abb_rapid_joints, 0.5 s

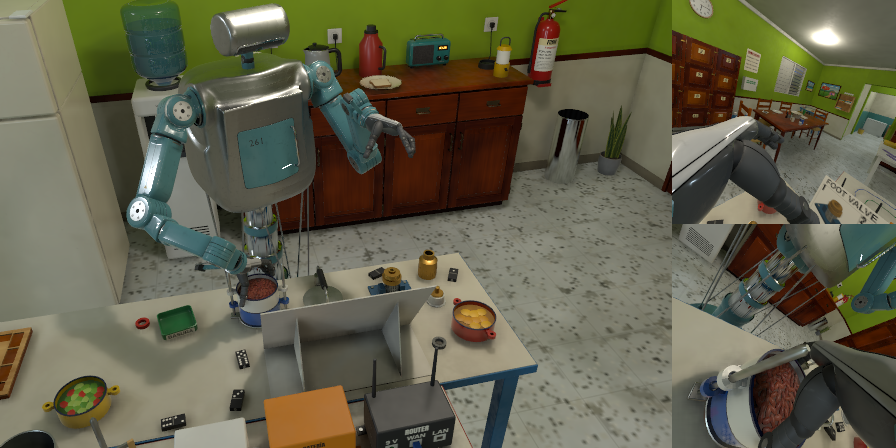R joints 24 37 -28 89 79 -87 -104, 390 -223 94, 19 10 -98, -51 86 -1, 96, tips 15 -28 113, 21 122 114, 4 122 115. L joints 32 16 -18 139 1 -93 87, 503 158 458, 66 -57 -50, -71 -69 -14, 96, tips 15 12 123, 21 -106 124, 4 -106 125. Torso joints 409. Base. Camera 1506 -727 1097, -69 48 -54, 59 81 -2
T_ROB_R: MoveAbsJ [23.6,36.6,-28.2,88.7,79.0,-86.6,-104.1], vmax, fine, tool0;
T_ROB_R: g_MoveTo 96.0;
T_ROB_R: Set_thumb [15.3,-28.4,113.0];
T_ROB_R: Set_index [20.9,121.7,113.5];
T_ROB_R: Set_middle [4.1,122.2,115.0];
T_ROB_L: MoveAbsJ [32.3,15.5,-17.5,138.7,0.8,-92.7,86.8], vmax, fine, tool0;
T_ROB_L: g_MoveTo 96.0;
T_ROB_L: Set_thumb [15.1,11.9,123.1];
T_ROB_L: Set_index [21.2,-105.6,124.3];
T_ROB_L: Set_middle [4.1,-106.2,125.3];
Set_torso [409.4];
Set_base [0.0,0.0,0.0];

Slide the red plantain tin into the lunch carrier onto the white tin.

T_ROB_R: MoveAbsJ [25.8,39.4,-26.1,96.6,82.2,-91.2,-96.6], vmax, fine, tool0;
T_ROB_R: Set_thumb [15.3,-23.4,116.3];
T_ROB_R: Set_index [20.9,117.1,116.1];
T_ROB_R: Set_middle [4.1,119.1,116.6];
Set_base [0.0,0.1,0.0];
